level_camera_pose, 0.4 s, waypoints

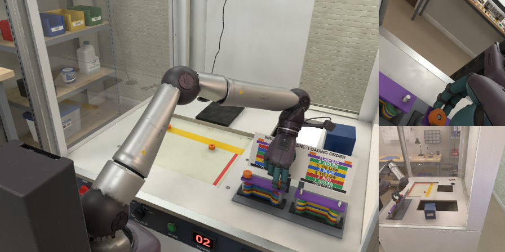R 271 605 753, 0 100 0, -47 0 -88, 19, tips 15 28 124, 24 63 125, 6 62 124, -10 43 56, -22 42 51. Base. Camera 693, 0 49 87, 100 -1 0
R568651438500600500453500412019t500500500i500500500m500500500r500500500l500500500 B500500500

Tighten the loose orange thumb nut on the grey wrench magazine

R568651438500600500518500402028t500495500i500505500m500505500r499500500
